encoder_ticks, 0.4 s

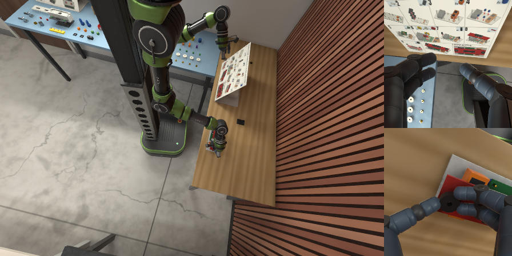R joints 11 -7 85 -36 -63 -105, 409 -336 44, -1 5 -100, -30 95 5, 16, tips 0 -17 128, 12 15 130, -12 17 130. L joints 0 -14 142 31 -109 86, 404 187 352, 43 16 -89, -14 -96 -24, 32, tips 0 25 146, 12 -24 147, -12 -24 147. Torso joints 838. Base. Camera 168 -653 1069, 7 40 -91, 99 7 11
2170,1965,3011,1634,1331,853,16,0,-17,128,12,15,130,-12,17,130,2043,1884,3668,2404,809,3029,32,0,25,146,12,-24,147,-12,-24,147,838,0,0,2048

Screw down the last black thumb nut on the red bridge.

2175,2074,2893,1701,923,1439,0,0,-11,126,12,12,128,-12,12,128,2042,1884,3668,2403,809,3030,32,0,25,146,12,-25,146,-12,-25,146,838,0,0,2048
